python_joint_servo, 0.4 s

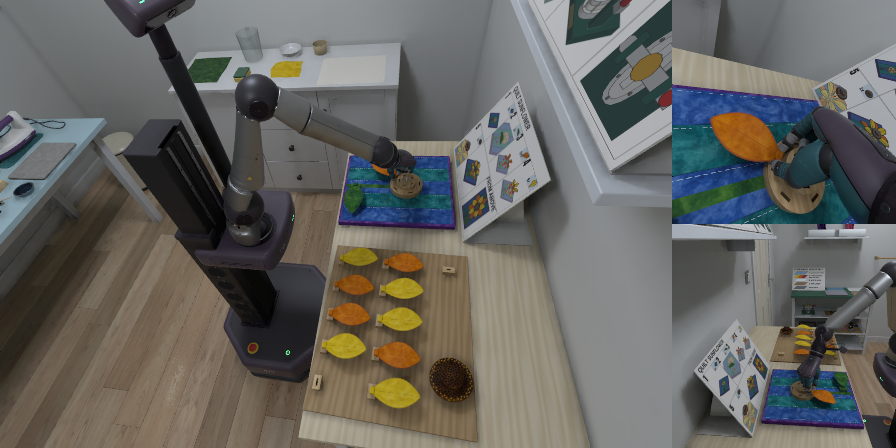R joints -19 22 0 106 54 31 -76, 488 254 53, -5 8 -100, 58 81 4, 4, tips 15 33 124, 15 60 126, 7 45 63, -10 42 56, -22 42 50. Torso joints 555. Base. Camera 514 -606 883, -18 60 -78, 98 16 -11
arm.servo_j([-0.338, 0.392, 0.001, 1.857, 0.949, 0.543, -1.329])
arm.gripper.move(0.004)
arm.move_thumb(0.015, 0.033, 0.124)
arm.move_index(0.015, 0.060, 0.126)
arm.move_middle(0.007, 0.045, 0.063)
arm.move_ring(-0.010, 0.042, 0.056)
arm.move_little(-0.022, 0.042, 0.050)
torso.move(0.555)
base.move(0.000, 0.000, 0.000)

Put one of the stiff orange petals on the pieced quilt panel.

arm.servo_j([-0.337, 0.392, 0.001, 1.857, 0.950, 0.542, -1.331])
arm.gripper.move(0.011)
arm.move_thumb(0.015, 0.029, 0.124)
arm.move_index(0.015, 0.064, 0.126)
arm.move_ring(-0.011, 0.043, 0.056)
arm.move_little(-0.021, 0.042, 0.051)
